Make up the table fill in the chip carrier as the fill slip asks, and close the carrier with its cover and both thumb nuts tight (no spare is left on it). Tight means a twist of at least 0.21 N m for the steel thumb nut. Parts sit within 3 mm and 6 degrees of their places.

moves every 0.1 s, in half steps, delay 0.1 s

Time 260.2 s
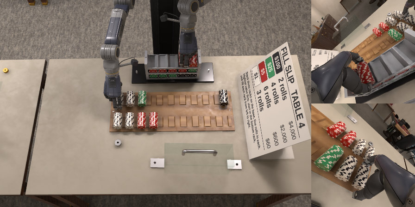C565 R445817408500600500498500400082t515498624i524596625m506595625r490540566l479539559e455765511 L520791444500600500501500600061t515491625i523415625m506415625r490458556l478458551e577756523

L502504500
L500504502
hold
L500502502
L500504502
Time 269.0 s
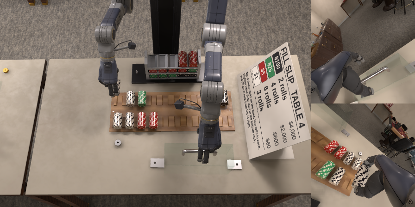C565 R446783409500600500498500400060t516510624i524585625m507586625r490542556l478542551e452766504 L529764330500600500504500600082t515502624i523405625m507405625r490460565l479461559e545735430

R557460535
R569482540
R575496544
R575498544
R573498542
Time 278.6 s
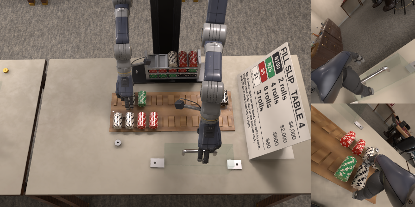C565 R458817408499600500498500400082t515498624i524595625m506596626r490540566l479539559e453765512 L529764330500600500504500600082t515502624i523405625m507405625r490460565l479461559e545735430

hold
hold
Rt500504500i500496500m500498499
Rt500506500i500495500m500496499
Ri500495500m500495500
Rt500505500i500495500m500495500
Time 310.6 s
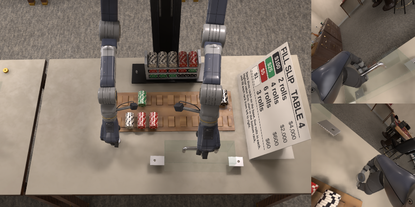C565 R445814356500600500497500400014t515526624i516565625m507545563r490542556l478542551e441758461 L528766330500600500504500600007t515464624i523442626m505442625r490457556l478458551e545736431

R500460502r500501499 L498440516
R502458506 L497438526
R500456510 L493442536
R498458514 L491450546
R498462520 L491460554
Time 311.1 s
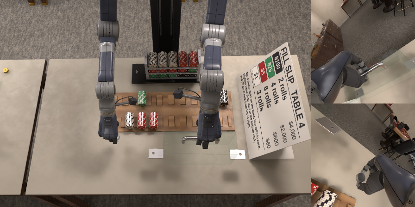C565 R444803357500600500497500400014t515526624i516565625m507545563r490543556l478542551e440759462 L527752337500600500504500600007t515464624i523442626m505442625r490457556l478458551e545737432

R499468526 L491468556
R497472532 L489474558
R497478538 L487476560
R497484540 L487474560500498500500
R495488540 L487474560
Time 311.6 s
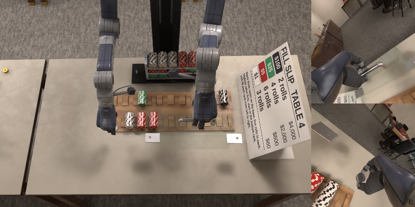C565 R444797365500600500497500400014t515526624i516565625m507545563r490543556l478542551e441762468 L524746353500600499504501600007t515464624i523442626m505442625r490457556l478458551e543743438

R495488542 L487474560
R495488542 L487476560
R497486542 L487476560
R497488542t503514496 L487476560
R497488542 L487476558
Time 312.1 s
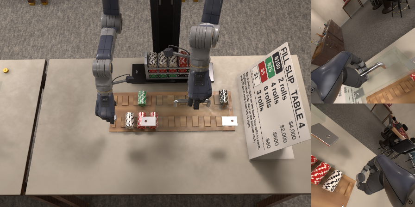C565 R442794376500600499497499400014t515526624i516565625m507545563r490543556l478542551e443765478 L521740369500600499503501600007t515464624i523442626m505442625r490457556l478458551e542748442

R497488542 L487474558t504466483i496521490
R495488542500498500500 L489474560
R495490542 L489478560
R495490542 L487480560
R497490540 L489480558500498498500
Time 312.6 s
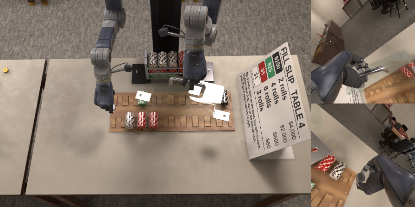C565 R441791387500600499498499400014t516526624i516565625m507545563r490543556l478542551e446766487 L517735384500600499503501600006t511465624i528448624m505440626r490457556l478458551e540750446

R497490538 L491482554t509465483m500519490e453504527
R497492534 L491486550e411502550
R497492536 L489488554t509464482i491516492e401498560
R497490540 L489490560i491517492m495516492e412494562
R497488542 L492490562e426492562
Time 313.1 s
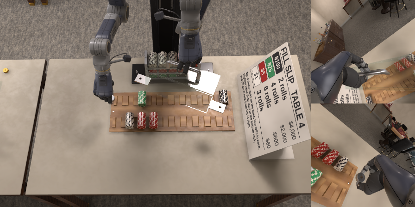C565 R440789397500600500498500400014t516526624i516565625m507545563r490543556l478542551e449766495 L514733399500600499503501600006t511464624i525447624m510441626r490457556l478458551e521750459

R497488542 L494492562t512465482i495516492m495517491e440492562
R497488542 L494494564i499516492m497518490e449494559
R497490540 L494494564502500500500e459494559
R497490540 L492494562t510466483i493521490e467494559
R497488542 L492496562e475496561
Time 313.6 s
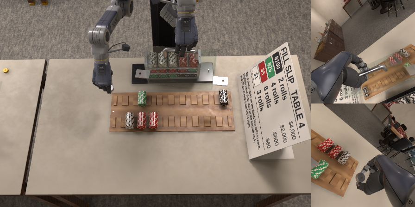C565 R439786408500600499498499400014t516526624i516565625m507545563r490543556l478542551e454765504 L512732416500600499502501600006t514464624i525444625m510442625r490457556l478458551e509749476

R497488542 L492496564e479500561
R497488542 L494496564t509466483i497519491m495516491e483498560
R497488542t500514496 L494496562e488498562
R497488540 L493496560e494498562
R497490538 L493496556i494521490m498516491e499498558
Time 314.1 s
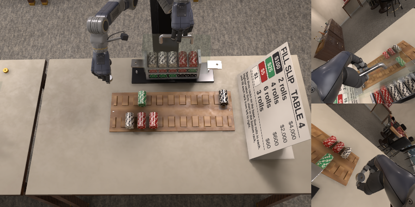C565 R438784419500600499498499400014t516526624i516565625m507545563r490543556l478542551e459764512 L510733433500600499502501600006t516464624i527444625m507442625r490457556l478458551e507748494

R497492534 L493496552500498500500e503500552
R499492530 L495500544e507504544
R499492526 L497504536i499518492e513508536
R498494520 L499508524e519512526
R500496516 L500512514e522516513
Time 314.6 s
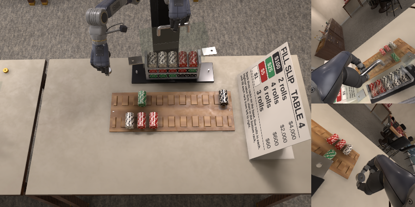C565 R437782426500600500498500400014t515526624i516565625m507545563r490543556l478542551e463762517 L508734443500600499501501600005t519464624i519444625m509444624r490457556l478458551e511750505

R500496512 L500510508e518514506
R500496508 L500506504e508508504
L500502502t503466483i501517492m496514493e502504502
Le498502500
hold
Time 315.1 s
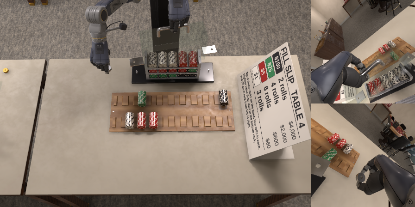C565 R436782428500600500498500400014t515526624i516565625m507545563r490543556l478542551e464761518 L508737444500600499501501600005t519463624i524443626m506444624r490457556l478458551e515753506

R502498504 Lt501468483i496520490
hold
hold
hold
R502500502 L504498502
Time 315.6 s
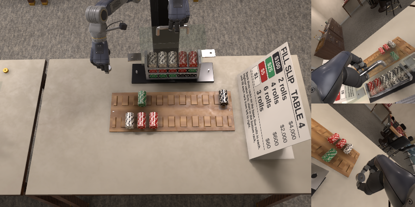C565 R437782428500600500498500400014t515526624i516565625m507545563r490543556l478542551e464761518 L508737444500600500501500600004t519463624i525443625m504444625r490457556l478458551e515753506

Lt500468483i495519491m501515491
hold
L502496504
Lt499467483i491517492m496513493
hold
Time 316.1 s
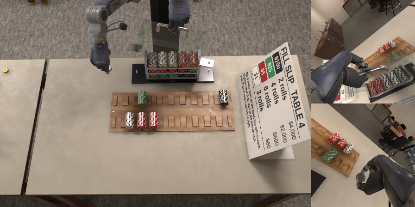C565 R437782428500600500498500400014t515526624i516565625m507545563r490543556l478542551e464761518 L509737444500600500501500600002t514462623i527448624m510442625r490457556l478458551e515753506

Rt502514497i501486496 Lt506469484i493513493m495517491
Lt510473487i496516493m496519490
hold
Lt513475488
hold
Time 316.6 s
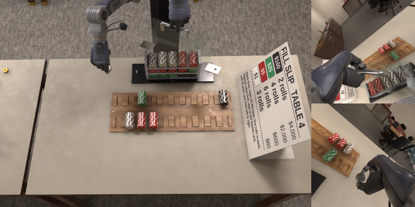C565 R437782428500600500498500400014t516526624i515565625m507545563r490543556l478542551e464761518 L509737444500600500502500600000t510457621i523447624m503447624r490457556l478458551e515753506

Lt512474487i497518492
hold
Lt506475487i497519491m502509495
hold
hold
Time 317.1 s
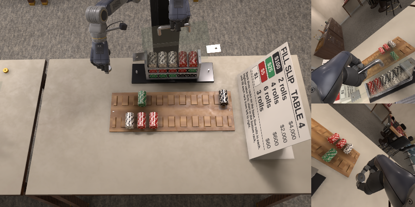C565 R437782428500600500498500400014t516526624i515565625m507545563r490543556l478542551e464761518 L509737444500600500501500600000t517455621i523446625m503453621r490457556l478458551e515753506

Lt503476487i496521489m502506496
hold
hold
Li497519491m501507496
hold
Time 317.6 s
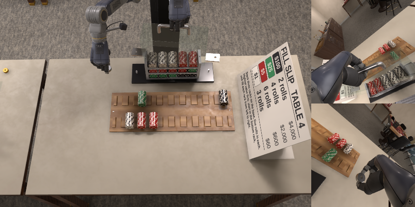C565 R437782428500600500498500400014t516526624i515565625m507545563r490543556l478542551e464761518 L509737444500600500501500600000t515455621i522448624m505452622r490457556l478458551e515753506

hold
Lt503475488i497520490m499506497
Lt502476488m498509495
hold
Lt502475487i495521490m498510494
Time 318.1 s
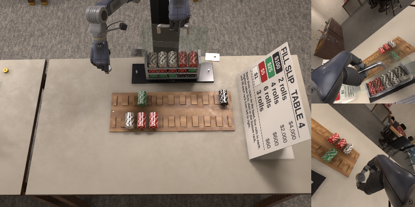C565 R437782428500600500498500400014t516526624i515565625m507545563r490543556l478542551e464761518 L509737444500600500501500600000t516455622i524448624m507451623r490457556l478458551e515753506

Lt502475487m498511493
Rt500514496
hold
hold
Lt502475487
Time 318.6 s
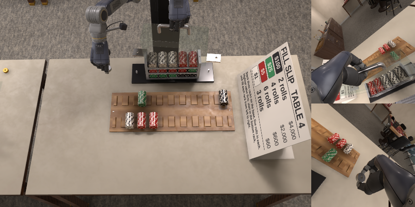C565 R437782428500600500498500400014t515526624i515565625m507545563r490543556l478542551e464761518 L509737444500600500501500600000t516455622i523448625m506452622r490457556l478458551e515753506

hold
hold
hold
Lt501475487
hold
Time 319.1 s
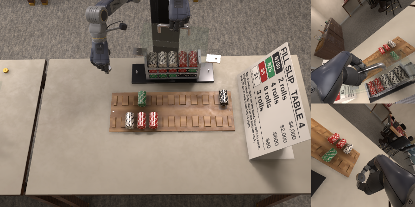C565 R437782428500600500498500400014t515526624i515565625m507545563r490543556l478542551e464761518 L509737444500600500501500600000t516455622i523448625m506452622r490457556l478458551e515753506

hold
Lt501475488m499511493
hold
hold
Lm499511492
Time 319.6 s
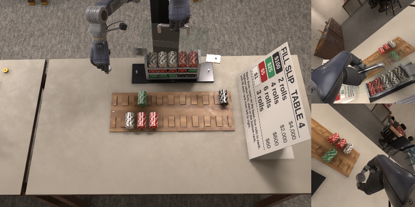C565 R437782428500600500498500400014t515526624i515565625m507545563r490543556l478542551e464761518 L509737444500600500501500600000t515455622i523448625m505453622r490457556l478458551e515753506

hold
Lt501475487
hold
hold
hold
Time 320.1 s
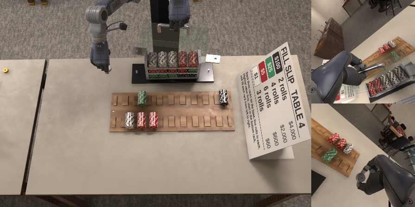C565 R437782428500600500498500400014t515526624i515565625m507545563r490543556l478542551e464761518 L509737444500600500501500600000t516455622i523448625m506453622r490457556l478458551e515753506

hold
hold
hold
hold
Lt500475487
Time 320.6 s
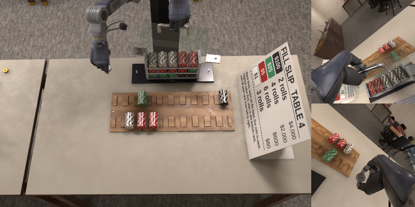C565 R437782428500600500498500400014t515526624i515565625m507545563r490543556l478542551e464761518 L509737444500600500501500600000t516455622i523448625m506453622r490457556l478458551e515753506

hold
hold
Lt500476488m499511492
hold
Lm499512492
hold
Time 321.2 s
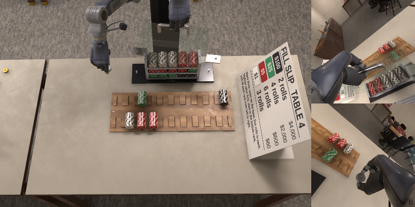C565 R437782428500600500498500400014t515526624i515565625m507545563r490543556l478542551e464761518 L509737444500600500501500600000t515455622i523448625m505453621r490457556l478458551e515753506

Lt500476488
hold
hold
hold
hold
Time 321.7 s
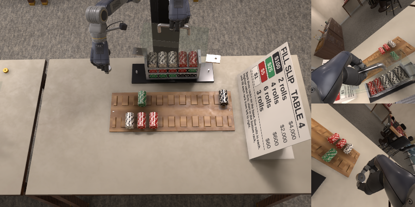C565 R437782428500600500498500400014t515526624i515565625m507545563r490543556l478542551e464761518 L509737444500600500501500600000t515455622i523449625m505453621r490457556l478458551e515753506

Lm499512491
hold
Lt499476488
Lm499512492
hold
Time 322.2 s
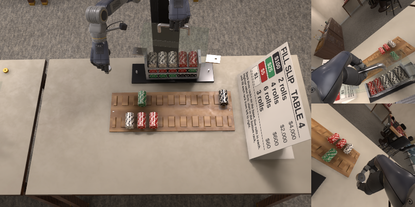C565 R437782428500600500498500400014t515526624i515565625m507545563r490543556l478542551e464761518 L509737444500600500501500600000t515455622i523449625m506453621r490457556l478458551e515753506

hold
hold
hold
Lm499512491
hold
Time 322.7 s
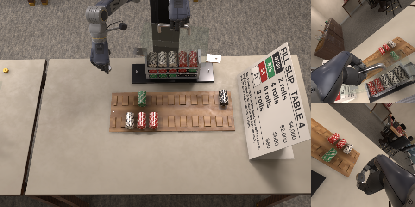C565 R437782428500600500498500400014t515526624i515565625m507545563r490543556l478542551e464761518 L509737444500600500501500600000t515455622i523449625m505453621r490457556l478458551e515753506

R502496502
R502494502
R502492502 L502496502500498500500t498477488
R502492504 L502498504
R502490504 L500498504500498502500
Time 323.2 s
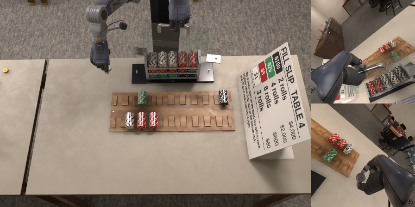C565 R437781428500600500498500400014t515526624i515565625m507545563r490543556l478542551e464761518 L509738444500600500500500600000t515456622i523449625m506453621r490457556l478458551e515753506

R500488502 L500498504500496502500
R500486502 L502498502500494502500
R502486502 L502498502
R502486502 L502498504500496502500
R502486502 L502500504502494502500
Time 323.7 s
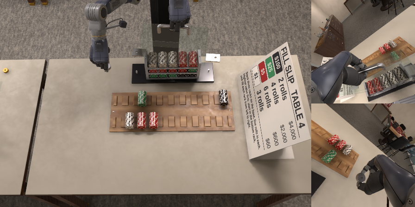C565 R437777428500600500498500400014t515526624i515565625m507545563r490543556l478542551e462762516 L509738444498600501497499600000t515456622i523449625m506453621r490457556l478458551e516754506

R502486504 L502500504502494502500
R502484502 L502498504500496502500
R500484502 L502498504500496502500
R500484502 L502498502500496502500e496498506
R502486502 L500498504500496502500e496498506
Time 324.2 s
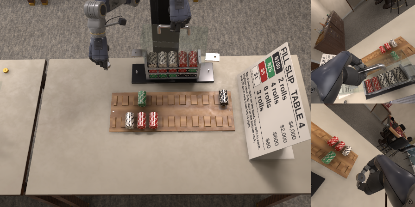C565 R437774428500600500498500400014t515526624i515565625m507545563r490543556l478542551e461763514 L509739444496600502492498600000t515456622i523449624m506453621r490457556l478458551e516754507

R502486502 L500498504502494502500e496498504
R502484504 L502498504502494502500e496498502
R502484504 L502498502500496502500t497477489e496500504
R502486502 L502498502500496502500e496500502
R502486502 L502498502502494502500e494500502
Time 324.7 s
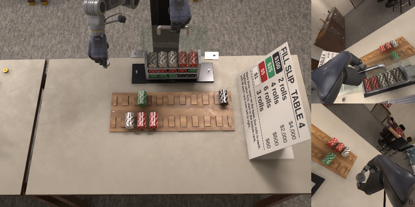C565 R437770428500600500498500400014t515526624i515565625m507545563r490543556l478542551e459764511 L508740444494600503487496599000t515456623i523449624m506454621r490457556l478458551e517754507

R502486502 L502498502502494502500e494498502
R502488504 L502496502500496502500e494500502
R500488502 L502496502500498502500e496500502
R500488502 L502496502500498502500e496500502
L502496502500498500500e496500502
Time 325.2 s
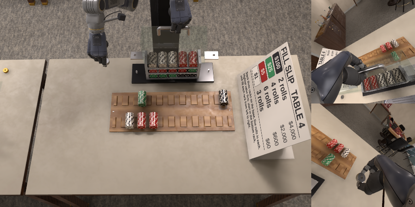C565 R437767428500600500498500400014t515526624i515565625m507545563r490543556l478542551e458765508 L508740444492600504484495599000t515456623i523449624m506454621r490457556l478458551e516753508

R502494502 L502496502500498500500e496500500
Le496500500
R502496504
hold
L500496504
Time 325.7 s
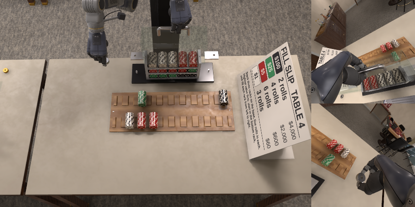C565 R437766428500600500498500400014t515526624i515565625m507545563r490543556l478542551e458765508 L508741444492600504483495598000t515456623i523449624m506454621r490457556l478458551e516753507

Lm499512491
hold
hold
hold
Lm499513490
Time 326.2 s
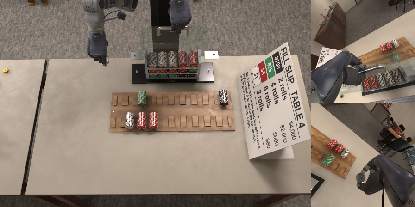C565 R437766428500600500498500400014t515526624i515565625m507545563r490543556l478542551e458765508 L508741444492600504483495598000t515456623i523449624m505454621r490457556l478458551e516753508

hold
hold
hold
hold
hold
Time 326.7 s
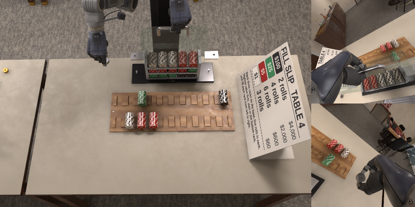C565 R437766428500600500498500400014t515526624i515565625m507545563r490543556l478542551e458765508 L508741444492600504483495598000t515456623i523449624m505454621r490457556l478458551e516753508

hold
hold
hold
L504496504502498502500
L504496504502496504500e488496504
L502496502502496506500e486494506
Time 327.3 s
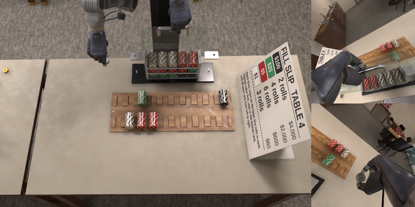C565 R437766428500600500498500400014t515526624i515565625m507545563r490543556l478542551e457765508 L508741444491599505482493598000t515456623i523449624m505454621r490457556l478458551e516753508

L502496504504496506500e486492506
L504496504504496504500e488492504
L502498504502496502500e492496502
Le494498502
hold
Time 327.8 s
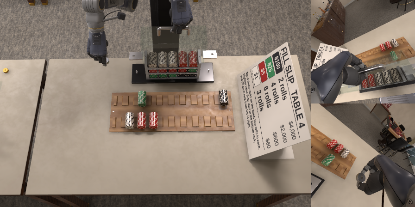C565 R437767428500600500498500400014t515526624i515565625m507545563r490543556l478542551e457765508 L508741444487599507479490597000t515456623i523449624m505454621r490457556l478458551e514752509

L502494502
hold
hold
hold
hold
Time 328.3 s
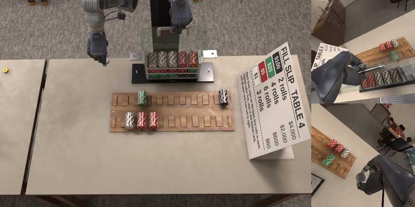C565 R437766428500600500498500400014t515526624i515565625m507545563r490543556l478542551e457765508 L508741444487599507479490597000t515456623i523449624m505454621r490457556l478458551e514751509

L502498504
R500500502
Rt502514497e500506496
R502502502 L502498502
hold
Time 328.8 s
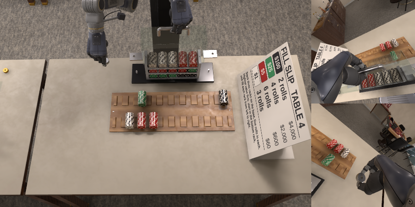C565 R437767428500600500498500400014t515526624i515565625m507545563r490543556l478542551e457766507 L508741444487599507479490597000t515456623i523449624m505454621r490457556l478458551e514752509

R502502504e498504498 L502498502
R502502504e498508498 L502500504
R502502502e498506498 L502500504
R502502502e500504498 L502500504
R502504504e500504500 L502502502
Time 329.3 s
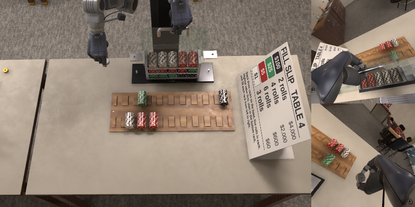C565 R437768428500600500498500400014t515526624i515565625m507545563r490543556l478542551e457767507 L508742444487599507479490597000t515456623i523449624m505454621r490457556l478458551e513753509

R502504504e500506500 L502502502
R502504502e500506498 L502500504
R500504502e500506498 L502502504
R500504504e500506500 L502502502
R502506504e500506500 L502502502t497477488
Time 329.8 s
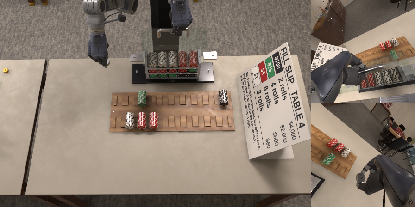C565 R437770428500600500498500400014t515526624i515565625m507545563r490543556l478542551e457769507 L508744444487599507479490597000t515456623i523449624m505454621r490457556l478458551e513755509

R502506502e500508500 L502502504
R502506502e498508498 L502504504
R502506502e498508498 L502504502
R502506504e500508498 L502504502m499512491
R500506504e500508500 L502504504
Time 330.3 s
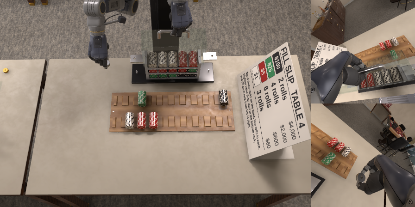C565 R437772428500600500498500400014t515526624i515565625m507545563r490543556l478542551e457771507 L509746444487599507479490597000t515456622i523449624m505454621r490457556l478458551e513757509

R500508502e500508500 L502504504
R502508502e500510500 L502504502
R502508504e500510498 L502506502
R502508504e500510498 L500506502
R502508502e498510500 L500506504
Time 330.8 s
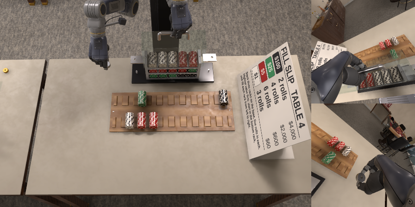C565 R437774428500600500498500400014t515526624i515565625m507545563r490543556l478542551e457773507 L509749444487599507479490597000t515456622i523449624m505454621r490457556l478458551e513760509

R502508502e498510500 L502504504
R502508502e500510498 L502506504i495520490
R500508502e500510498 L502506502
R500508504e500510500 L502506502
R502508504e500510500 L502506502
